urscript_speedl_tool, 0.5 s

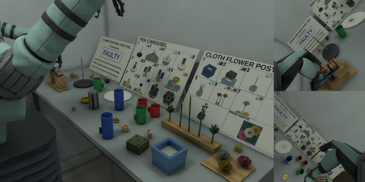R -103 98 948, 0 100 0, 79 0 61, 81, tips 13 -10 103, 18 89 104, 3 89 105. L -442 413 1305, 0 100 0, -77 0 -64, 10, tips 13 -23 104, 13 -52 106, 5 -38 53. Base. Camera 530, 0 39 92, 100 1 0

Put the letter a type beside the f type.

speedl(in_tool([0.000, 0.000, 0.000, 0.00, 0.00, 0.00]), a=5) # right
rq_move(0) # right
set_thumb([0.000, 0.000, 0.000]) # right
set_index([0.000, 0.000, 0.000]) # right
set_middle([0.000, 0.000, 0.000]) # right
speedl(in_tool([0.004, -0.005, 0.005, 0.00, 0.01, -0.04]), a=5) # left
rq_move(255) # left
set_thumb([0.000, 0.000, 0.000]) # left
set_index([0.000, 0.000, 0.000]) # left
set_middle([0.000, 0.000, 0.000]) # left
set_base([0.000, 0.000, 0.000])
